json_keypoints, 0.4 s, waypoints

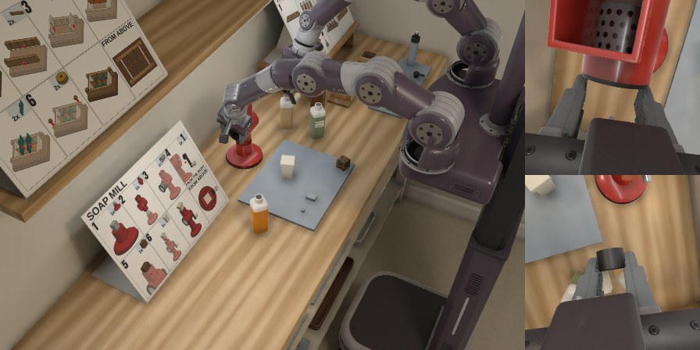R 574 -76 220, 17 31 -94, 99 -7 16, 27. L 656 133 142, 25 -30 -92, -97 -3 -25, 54. Base. Camera -101 1278 1307, 36 -62 -70, -87 -49 -1
{"right": {"points": [554.0, -113.1, 331.9, 551.4, -74.5, 216.0, 597.6, -78.0, 223.3]}, "left": {"points": [625.5, 169.2, 252.9, 619.8, 132.0, 133.0, 691.6, 134.3, 151.9]}, "base": [0.0, 0.0, 0.000]}

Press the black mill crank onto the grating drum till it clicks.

{"right": {"points": [612.8, -100.1, 256.2, 631.5, -37.2, 155.2, 651.1, -37.1, 161.0]}, "left": {"points": [625.6, 169.1, 252.4, 619.8, 131.6, 132.7, 691.6, 134.0, 151.5]}}
